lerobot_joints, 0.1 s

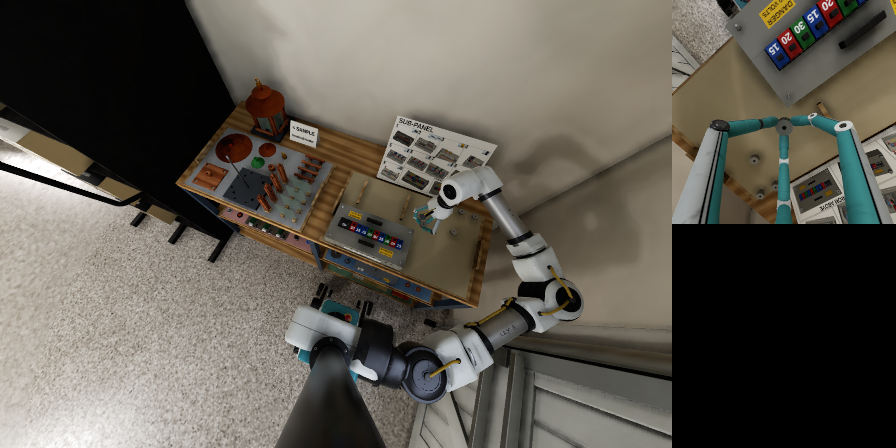R joints 95 50 -84 97 -89 97 -154, 532 -197 139, 1 0 -100, 93 36 1, 21, tips 0 -16 198, 15 9 199, -15 8 199. Torso joints 309. Base. Camera 90 12 989, 35 14 -93, 36 -93 -1
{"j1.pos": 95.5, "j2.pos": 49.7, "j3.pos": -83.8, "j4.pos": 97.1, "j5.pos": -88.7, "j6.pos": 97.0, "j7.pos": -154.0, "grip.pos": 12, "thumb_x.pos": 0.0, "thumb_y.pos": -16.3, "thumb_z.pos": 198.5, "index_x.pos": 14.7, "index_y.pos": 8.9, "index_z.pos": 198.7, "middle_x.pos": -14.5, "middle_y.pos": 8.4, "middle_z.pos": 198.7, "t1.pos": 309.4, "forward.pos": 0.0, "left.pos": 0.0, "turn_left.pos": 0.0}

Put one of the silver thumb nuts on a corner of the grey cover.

{"j1.pos": 93.3, "j2.pos": 48.5, "j3.pos": -84.0, "j4.pos": 101.1, "j5.pos": -89.4, "j6.pos": 95.1, "j7.pos": -163.7, "grip.pos": 4, "thumb_x.pos": 0.0, "thumb_y.pos": -1.6, "thumb_z.pos": 193.8, "index_x.pos": -5.8, "index_y.pos": -1.5, "index_z.pos": 190.7, "middle_x.pos": 4.0, "middle_y.pos": -4.0, "middle_z.pos": 190.7, "t1.pos": 309.4, "forward.pos": 0.0, "left.pos": 0.0, "turn_left.pos": 0.0}
